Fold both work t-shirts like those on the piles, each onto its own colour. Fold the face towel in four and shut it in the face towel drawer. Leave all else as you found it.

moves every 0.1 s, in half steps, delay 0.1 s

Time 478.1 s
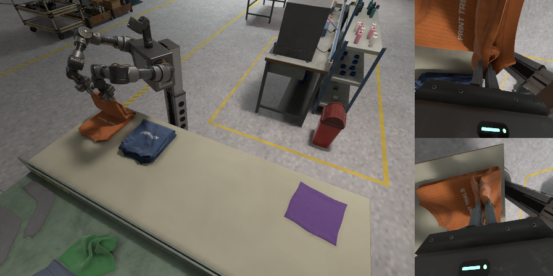C546 R290740594520595524540470586008e292650637 L336740571507595531543469585007e384655520

hold
L502500501
hold
R502500501501500498500
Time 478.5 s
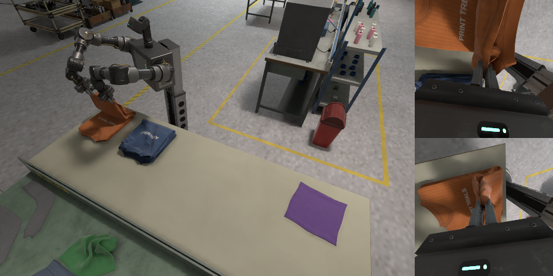C546 R290740594519595524540470586008e292651636 L336741571508595531543469585007e384656520

hold
hold
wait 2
R500498503 L500498503
L502498504
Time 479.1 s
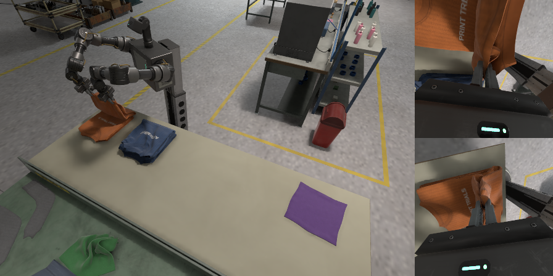C546 R290740594520595524540469586008e292651636 L336741571508595531543469585007e384656520

hold
hold
R502500501
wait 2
R502500504 L503500502 B501500501
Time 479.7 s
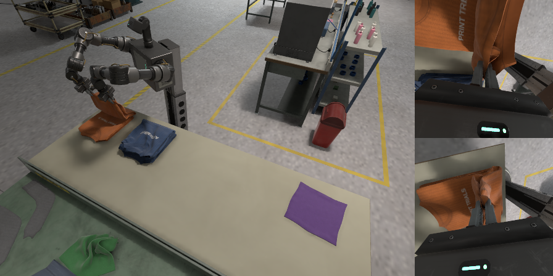C546 R290740594520595524540469586008e292651637 L336740571508595531543469585007e384656520

R506500505 L505500504 B503500501
R508500506 L508500506 B505500501
R509500507 L509500507 B506500501
R511500511 L510500510 B507500501
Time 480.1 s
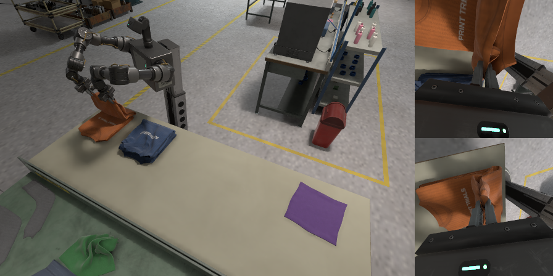C546 R290740594520595524540469586008e289650637 L336741571508595531542469585007e383656519

R514498514 L513498513 B509500501
R515498517 L516498515 B510500501
R516500518 L518500516 B511500502
R519500518 L519500518 B512500502
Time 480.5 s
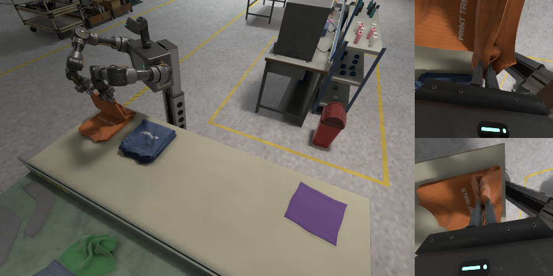C546 R290740594520595524540470587008e284649637 L336740571507595531542469585007e381656516

R522500520 L521500519 B513500502
R521500522501500498500 L521500519 B514500502
R524500524 L524500522500502500500 B515500502
R524500524 L525500523e504492501 B516500502
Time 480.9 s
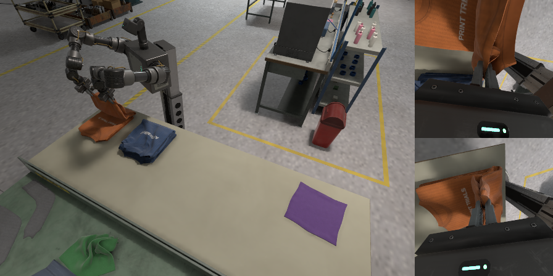C546 R290740594520595525539469587008e277649636 L336740571507595531542469585007e378656511

R526500526500502500500e491492521 L525500523 B516500502
R526498526 L524498524 B516500502
R527498527 L525498526 B517500503
R527498527501500498500 L527498524 B517500503
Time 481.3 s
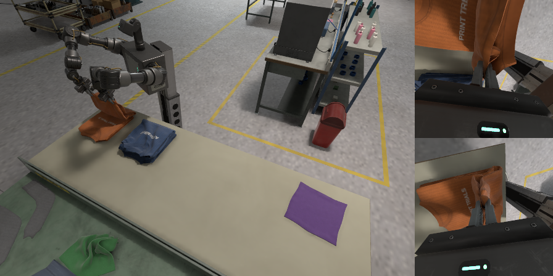C546 R290740594520595524540470586008e269648635 L336740571507595530542469585007e373655507

R527500524 L527500524501502498500 B517500503
R525500526 L525500523 B517500502
R525500526 L524500525 B516500502
R524500528500502500500 L524498525 B515500502
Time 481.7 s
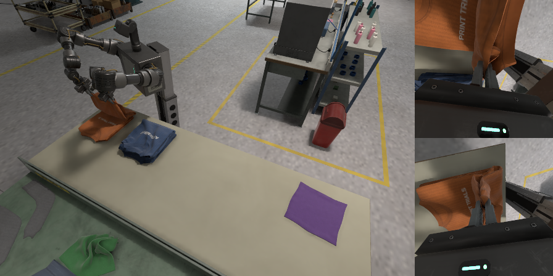C546 R290740593520595525539469587008e261648633 L336741571508595531542469585007e368655503

R525498526 L524500525500502500500 B515500502
R525498526 L523500522 B515500502
R522500521 L522500521 B514500502
R519500518 L519500518 B513500502
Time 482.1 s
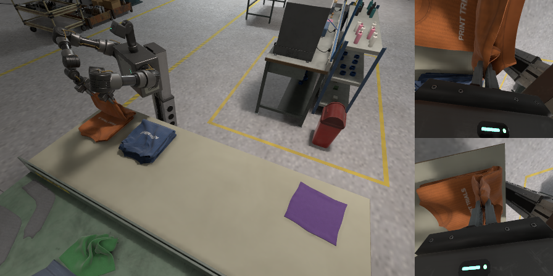C546 R290740594520595524540470587008e255648631 L336741571508595531542469585007e363654500

R520498520501500498500 L519498518 B512500502
R517498520 L517498517 B511500502
R514500517 L516498516502502501500 B509500501
R512500513 L512500513 B508500501
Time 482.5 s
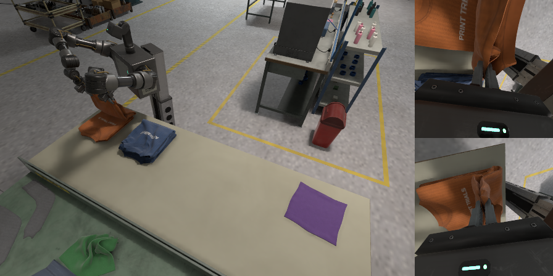C546 R290740594520595524539469587008e250648629 L336740571507595531542469585007e359654497

R511500512 L509500511 B507500501
R509498511500502500500 L509500508 B505500501
R506500508e502494504 L505500507 B504500500
R505500507 L503498505
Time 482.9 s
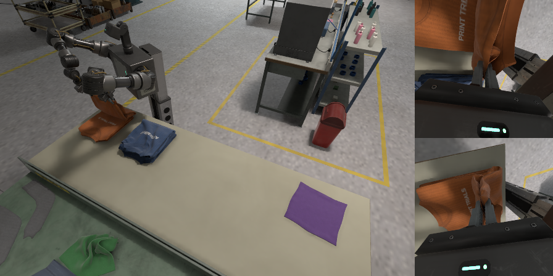C546 R290740594520595524540469586008e248648628 L336741571507595531542469585007e357654496

Le499490507
hold
hold
hold
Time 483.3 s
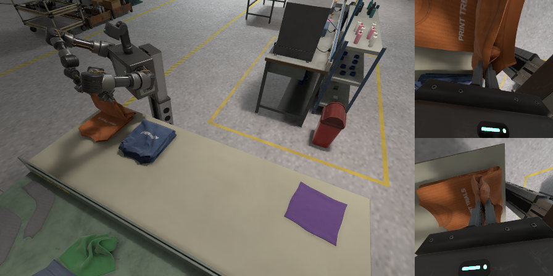C546 R290740594520595524540470586008e248648628 L336740571507595531542469585007e357653497

hold
hold
hold
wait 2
R495502493 L496502492
